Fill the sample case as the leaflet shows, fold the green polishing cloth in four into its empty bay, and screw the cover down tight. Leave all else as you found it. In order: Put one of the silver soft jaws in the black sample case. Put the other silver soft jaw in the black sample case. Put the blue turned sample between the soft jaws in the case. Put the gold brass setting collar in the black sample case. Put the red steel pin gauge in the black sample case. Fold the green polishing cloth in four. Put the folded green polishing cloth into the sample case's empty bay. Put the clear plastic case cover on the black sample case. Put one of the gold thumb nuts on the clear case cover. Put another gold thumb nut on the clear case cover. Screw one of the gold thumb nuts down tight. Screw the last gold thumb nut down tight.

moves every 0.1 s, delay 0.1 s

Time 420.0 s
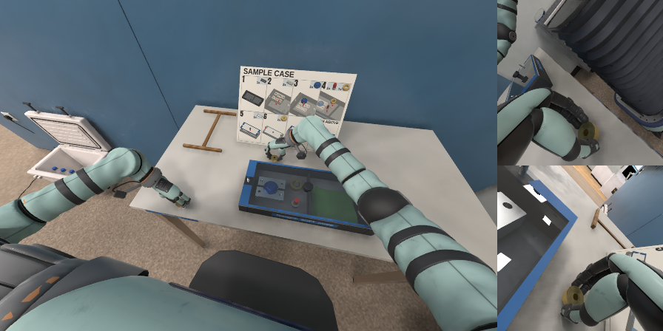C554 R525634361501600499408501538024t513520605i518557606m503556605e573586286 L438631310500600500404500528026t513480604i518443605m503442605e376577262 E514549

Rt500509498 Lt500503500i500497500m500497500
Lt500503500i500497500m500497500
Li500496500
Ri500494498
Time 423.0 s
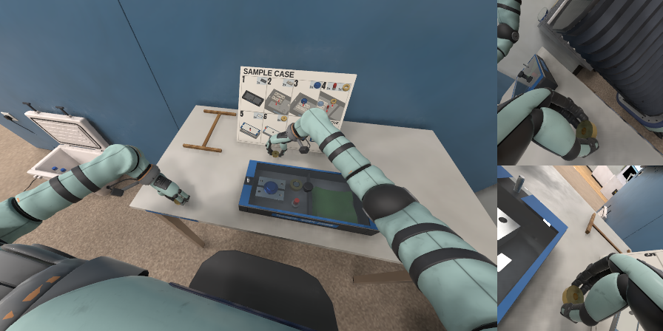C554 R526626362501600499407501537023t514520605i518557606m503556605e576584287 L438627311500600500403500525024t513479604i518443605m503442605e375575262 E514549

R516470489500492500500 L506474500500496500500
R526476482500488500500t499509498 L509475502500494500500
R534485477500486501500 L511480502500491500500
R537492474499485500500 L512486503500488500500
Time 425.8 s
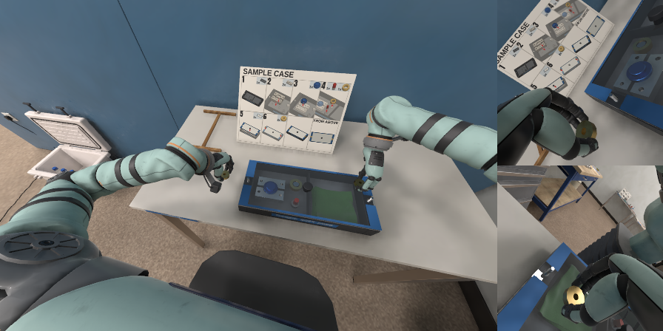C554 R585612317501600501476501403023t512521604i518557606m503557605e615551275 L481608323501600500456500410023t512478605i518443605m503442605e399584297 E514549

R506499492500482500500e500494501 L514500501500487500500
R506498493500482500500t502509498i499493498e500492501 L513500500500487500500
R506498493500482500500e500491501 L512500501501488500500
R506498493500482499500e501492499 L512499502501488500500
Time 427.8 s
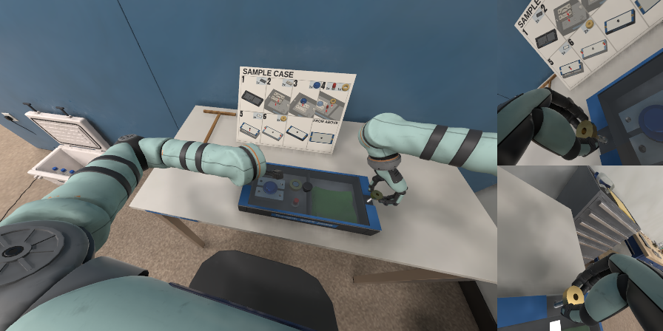C554 R594613307500600502558501419023t513520604i518556605m503556605e619544271 L499610326500600500512500401023t513478604i518443605m503442605e428576318 E514549

L499498498
R499499499t499509498
hold
R499498499 L499499499
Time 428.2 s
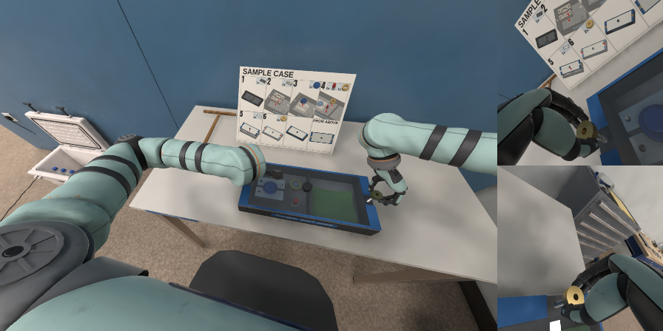C554 R594613307500600502558501419023t512520604i518556605m503556605e619544271 L499610326500600500512500401024t513479604i518443605m504442605e428576318 E514549

hold
hold
R499501500 L500501498
R499503500 L500505498e501501500
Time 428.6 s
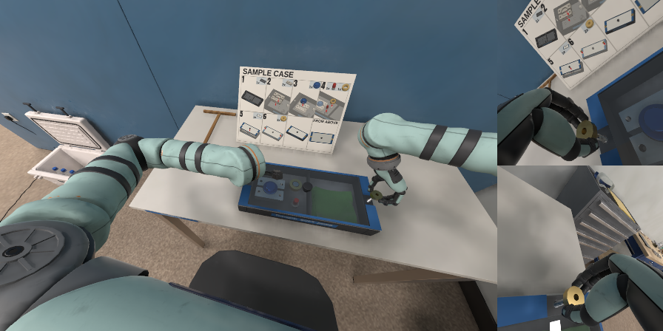C554 R594613307500600502558501419023t512520604i518556605m503557605e619544271 L499610326500600500512500401024t513479604i518443605m504442605e428576318 E514549

R500503499 L500505499e500498501
R500501499 L500503499e500498501
L499501499e500499500
hold
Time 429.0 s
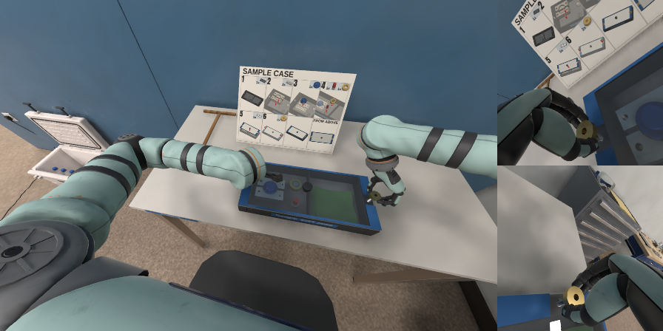C554 R594615307500600501558501419023t512520604i518556605m503557605e619545271 L499613326500600500512500401024t513479604i518443605m504442605e428576318 E514549

hold
hold
R500500499t502509498 L500499498
R500501499 L500501498
R499501499 L499502498
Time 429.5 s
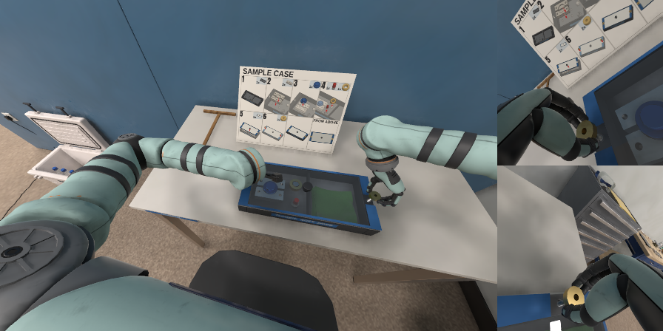C554 R594615307500600502558501419023t512520604i518556605m503557605e619546271 L499613326500600500512500401024t513479604i518443605m504442605e428575318 E514549

R499502499 L499501498
R499502499 L499501498
R499501498 L499502498t499493499m500503499
hold
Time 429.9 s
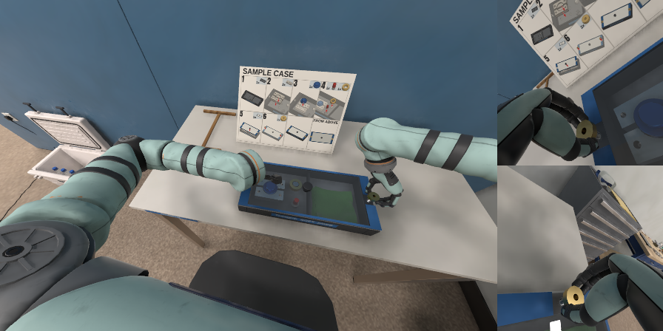C554 R594616307500600501558501419023t513520604i518556605m503556605e619547271 L499614326500600500512500401023t513479604i518443605m504442605e428577318 E514549

R500499499
hold
hold
R499499499 L499500499
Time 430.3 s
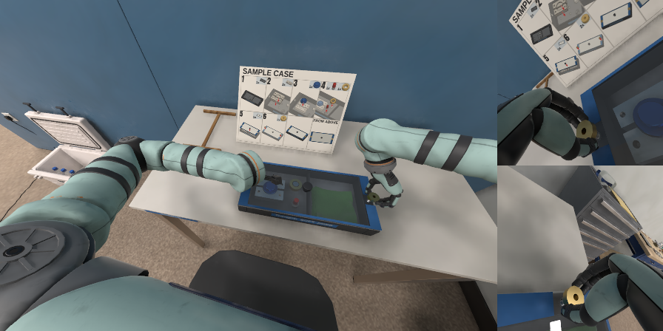C554 R594617307500600501558501419023t513520604i518556605m503556605e619547271 L499615325500600500512500401024t512479604i518443605m504442605e428577318 E514549

R499500499 L500501499
R499501499 L500501499
L499501499
R499499499
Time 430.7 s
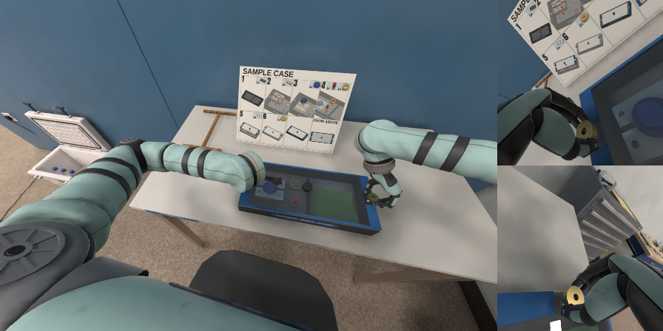C554 R594618307500600501558501419023t513520604i518556605m503556605e619548271 L499616326500600500512500401024t512479605i518443605m504442605e428578317 E514549

hold
hold
R500500499 L499499498
R500501499 L499500498
R499500499 L499501499
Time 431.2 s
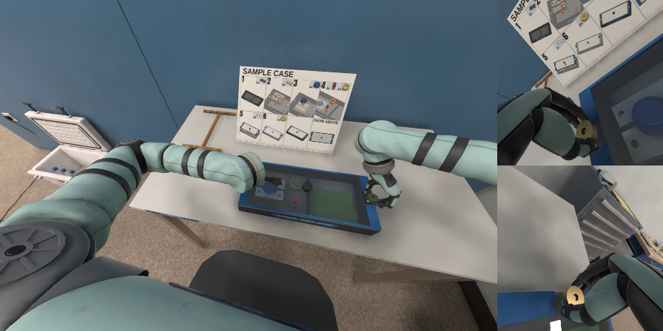C554 R594618307500600501558501419023t513520604i518556605m503556605e618548271 L499616326500600500512500401024t512479605i518443605m504442605e428578317 E514549

R499500499 L499501499
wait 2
R499500499 L499500499
hold
R499501499 L499501499
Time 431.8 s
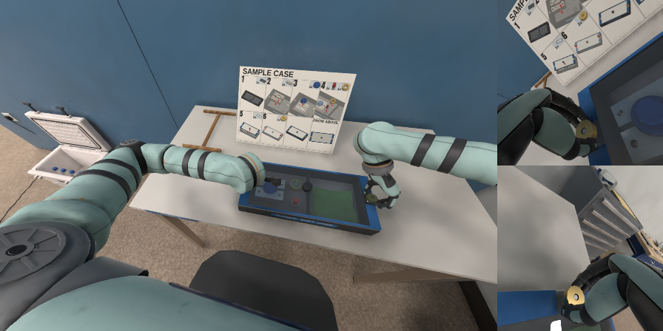C554 R594619307500600502558501419023t513520604i518556605m503556605e618549271 L499617326500600500511500401023t512479605i518443605m504442605e427579317 E514549

hold
L499501498t501493498
hold
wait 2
R500500498500508500500t500514497i500491498m501495499 L499501498500508500500t501488497i499509498m500506498
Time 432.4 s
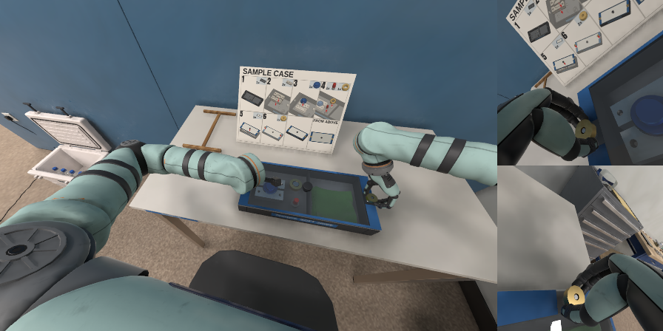C554 R594619307500600502558501419023t513520604i518556605m503556605e618549272 L499617326500600501511501401023t513478604i518442605m504442605e428579317 E514549

R500500498500516500500t501521494i499486496m501493498 L499501498500516500500t502482495i499513496m500508497
R499500498500518500500 L499500498500518500500t501481494
R499500498500519500500t503522493 L499500498500518500500t501482495
R499500498500519500500 L499500498500519500500i499513496
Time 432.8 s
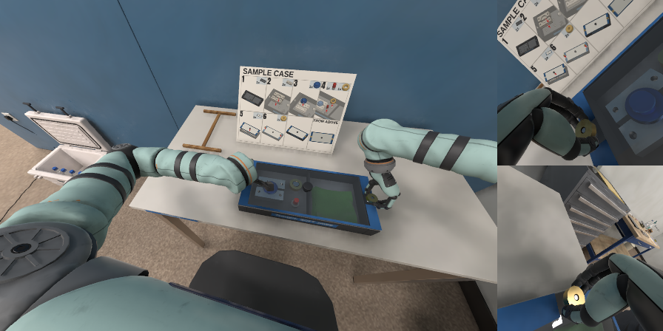C554 R594619307501600502539501408022t511520604i517555605m504556605e618548271 L499617326500600501490501401022t514477604i518443605m503443605e423580315 E514549

R499500498500519500500 L499500498499519500500t500482495
R499500498500519500500 L499500498499519499500
R500500498500518500500 L499500498500519499500
R500500498500518500500 L498500498500519500500
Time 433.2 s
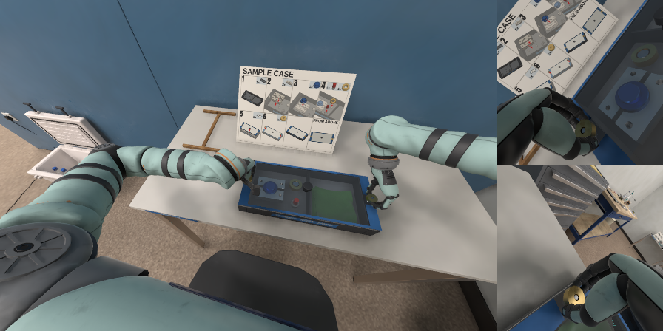C554 R594619307501600501511501401022t512521604i517555605m504556605e619548271 L499617325501600500462500408022t513477604i518443605m503443605e415578313 E514549

R500500498500519500500 L498500499500519500500
R500500498500519500500 L499500499500519500500
R500500498500519501500 L499500499500518500500
R500500498500519500500 L499500499500518499500
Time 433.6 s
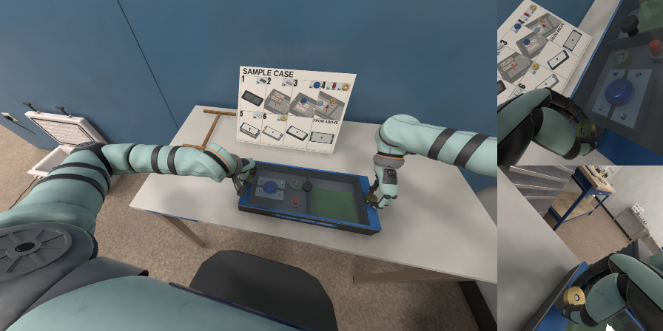C554 R594619307501600501483501401022t511520604i517555605m504556605e620547269 L498617325500600500437500422022t514477604i518443605m503443605e409574311 E514549

R499500498500519500500 L499500499500519499500
R499500498500519500500 L499500499500519500500
R499500498500519500500 L499500499499519500500
R499500498500518500500 L499500499499519500500t499482494
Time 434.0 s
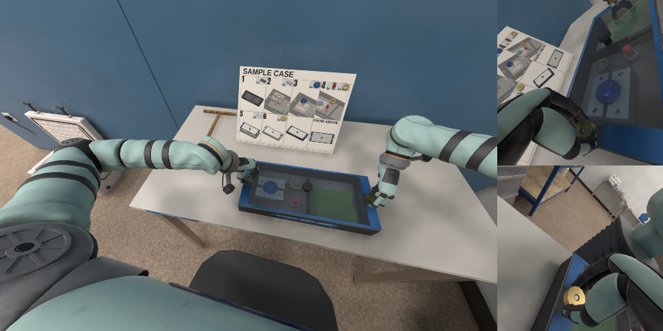C554 R593619307502600501455501410022t511520604i517555605m504556605e622548267 L498617326500600500418500443022t513477604i518443605m503443605e405570310 E514549

R498500497500518501500 L499500499500518500500
R499500497500519501500t504521494 L499500499500518499500
R499500498500519500500 L499500499500519499500
R499500498500519500500 L499499499500519500500
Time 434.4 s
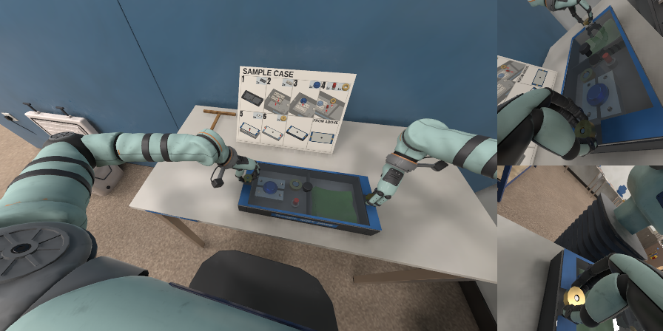C554 R593619307501600500432501426022t511520604i517554605m504555605e625548262 L498618326501600499405501468022t512477604i518443605m503443605e403566310 E514549

R499500498500518500500 L499499499500517500500
R500500498500511500500 L499499500500511500500
hold
Rt504522493i500488496m500494498
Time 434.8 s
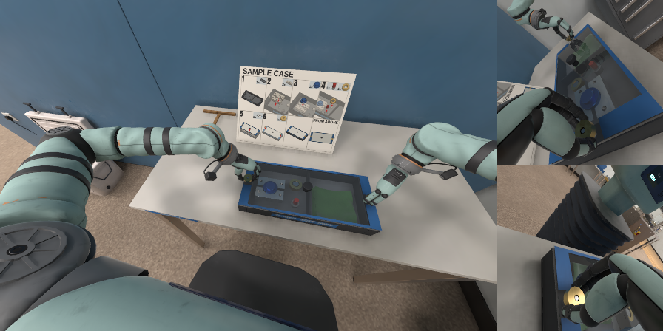C554 R593619308502600500419501442022t512520604i517554605m504555605e627547258 L497617326501600499401501488022t512477604i518443605m503442605e404564311 E514549

hold
R500500498500501500500 L500500499500501500500
R499500498500508500500 L499499499500507500500
R499500498500515500500 L499499499500514500500
R499500497500517500500e505497490 L500499499500517500500
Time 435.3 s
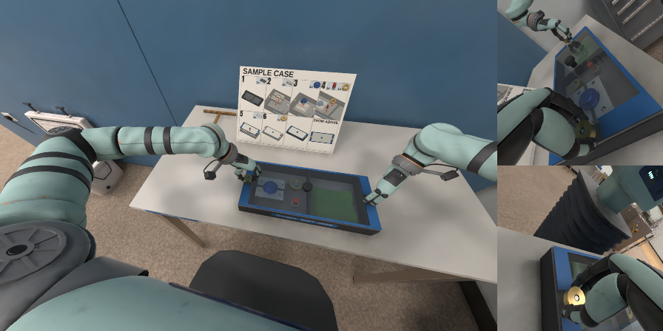C554 R593619308502600500416501446022t512520604i518554605m503555605e628547257 L497617326501600499400501493022t512477604i518443605m503442605e404563311 E514549

R499500497500517500500 L500499499500518500500
R499500498500517500500 L499500499500518500500
R499500498500518500500t506522494 L499500499500517500500
R499500498500518500500 L500500499500517500500
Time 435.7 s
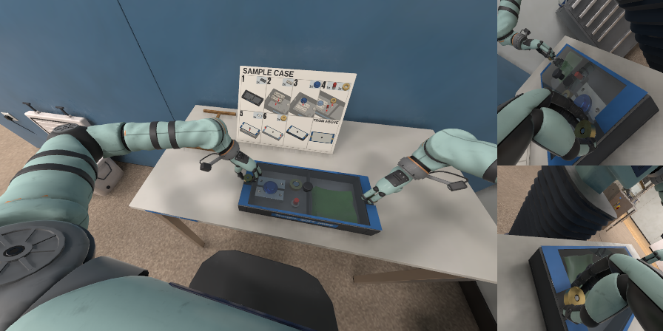C554 R593619308502600500405502469022t511520604i518554605m503555605e630546252 L497617326500600499402501520022t512477604i518443605m503442605e407564313 E514549

R499499497500518501500 L500500500500518500500
R499499497500518501500 L500500500500518500500
R499500498500517500500 L500500499500517500500
R499500497500517500500e502494492 L499500499500517500500
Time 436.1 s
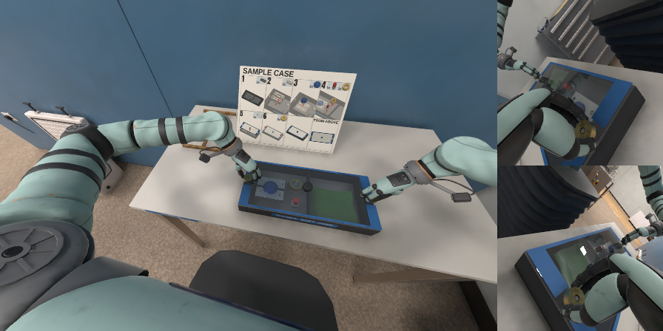C554 R593619308501600499400501497022t512520604i518554605m503555605e632545246 L497617326500600499411501546022t512478604i518444605m503443605e411565315 E514549

R499500497500518500500 L499500499501517501500
R499500498500518500500 L500500499501517501500
R499499498500518501500 L500500499500517500500
R499500498500518501500 L500500499500517500500
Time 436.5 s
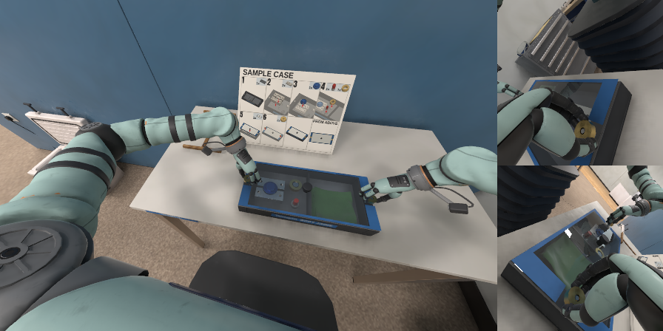C553 R593620308502600499403502523022t513520605i518554605m503556605e634542242 L497618327500600499426500567022t512478604i518444605m503443605e416566318 E514549

R499500498500517500500 L500500499500518501500
R499500498500517500500 L500500499500518501500
R499500498500518500500 L501500499500517500500t502481494
R499500498500518500500 L501500499500517500500
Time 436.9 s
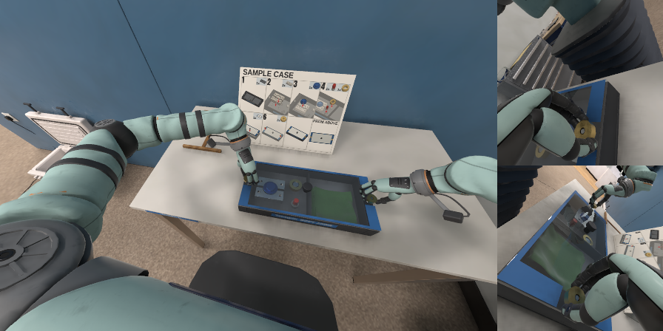C553 R593620309501600499412501548022t513521605i518555605m503556605e635540238 L497618327499600499447501585022t512478604i518444605m503443604e423566320 E514549

R499500498500518500500 L500500499500517500500
R499500498500518500500 L500499499501517501500
R499500498500516500500 L500499499501517501500
R499500498500510500500 L500500499500510500500
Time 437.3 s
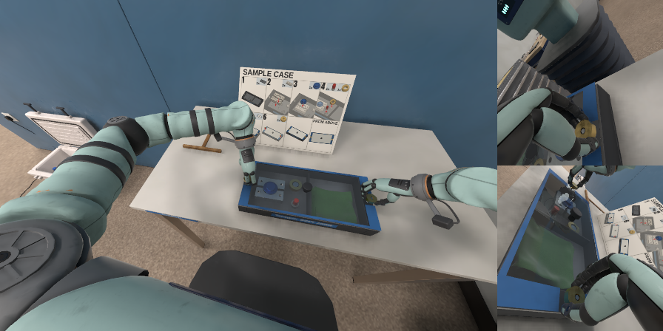C553 R594620309501600498429501570022t513521605i518555605m503556605e635537235 L497618328499600499471501596022t513478604i518444605m503444604e429565322 E514549

L500499499500503500500
L500499499
hold
R499500498499501500500 L500500499500501500500
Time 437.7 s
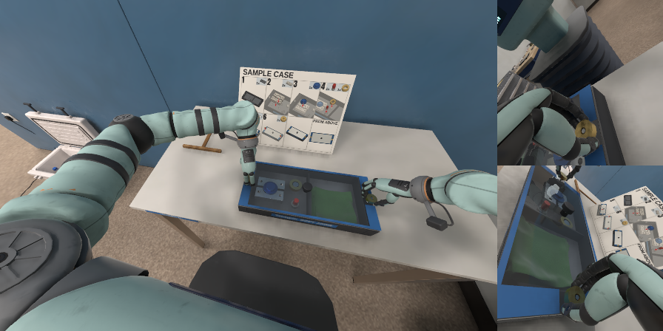C553 R594620309500600499435501576022t514521605i518555605m503556605e635536234 L498618328499600499480501598022t514478604i518444605m503444604e431565323 E514549

R499500498499508500500e498495505 L500500499500507500500
R498500498500514500500 L500500499501514501500t499480494m501506499
R498500498500517500500t503521493m501492497 L500500499501517501500
R499500498500517500500 L500500499500517500500
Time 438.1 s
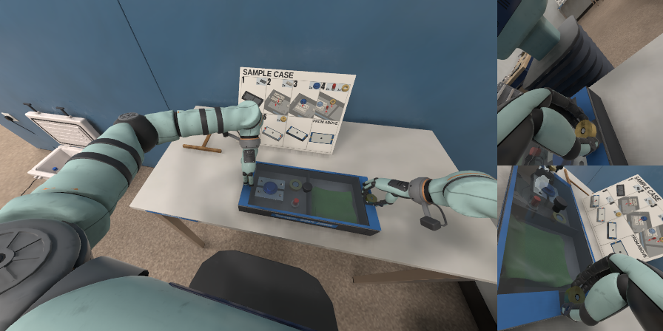C553 R594620309500600498447502585022t513521605i518555605m503556605e634534235 L498618328499600499495501600022t514478604i518444605m503444605e434564323 E514549

R498500498500517500500 L500500499500517500500
R498500498500518500500 L500499499500518500500
R499499498500518500500 L501500499500518500500
R499499498500518500500 L501500499501517501500
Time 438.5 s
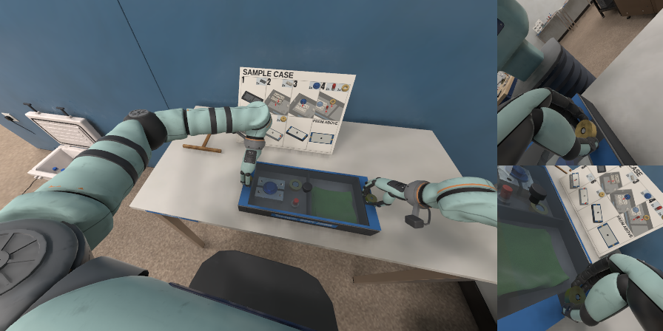C553 R594620309500600498471502596022t512522604i518555605m504557605e635535233 L498618328499600499521501598022t513478604i518444605m503443605e440563324 E514549

R498500499500518500500 L500500499501517501500
R498500499500518500500 L500499499500518500500t498481494
R498499499500518500500 L500499499500518500500
R499499499500518500500 L500500499501517500500
